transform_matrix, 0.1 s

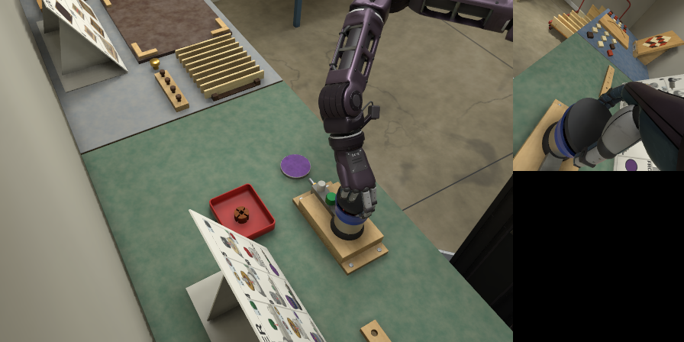R 448 -190 150, 0 -1 -100, 14 99 -1, 70, tips 12 -2 105, 20 81 105, 5 81 105, -8 34 52, -17 34 46. Base. Camera 871 156 861, -31 -55 -78, -87 49 0
matrix: -0.990 0.144 -0.004 0.448 0.144 0.989 -0.011 -0.190 0.002 -0.011 -1.000 0.150; gripper: 0.070; thumb: 0.012 -0.002 0.105; index: 0.020 0.081 0.105; middle: 0.005 0.081 0.105; ring: -0.008 0.034 0.052; little: -0.017 0.034 0.046
base: 0.000 0.000 0.000

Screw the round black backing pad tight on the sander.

matrix: -0.885 0.465 0.002 0.448 0.465 0.885 -0.006 -0.190 -0.005 -0.005 -1.000 0.150; gripper: 0.055; thumb: 0.015 0.014 0.106; index: 0.019 0.070 0.106; middle: 0.005 0.074 0.105; ring: -0.008 0.034 0.050; little: -0.017 0.034 0.044
